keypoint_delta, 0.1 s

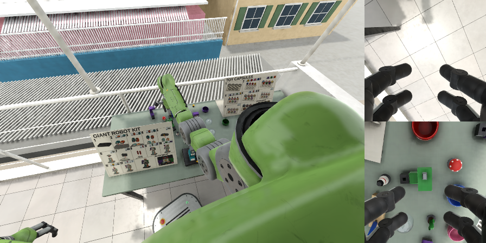R -83 702 566, 0 100 0, -46 0 89, 46, tips 19 -31 146, 18 31 147, -18 31 146, -18 -31 147. L -548 706 -86, -1 100 -1, -31 -1 -95, 32, tips 18 24 147, 18 -24 147, -18 -24 146, -18 24 147. Base. Camera 850, 0 82 57, 100 0 0

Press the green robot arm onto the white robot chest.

R501528500502499495498500503t500500500i500500500m500500500r500500500 L500500500501500504499500496t500499499i500500500m500500500r500499500 B500500500
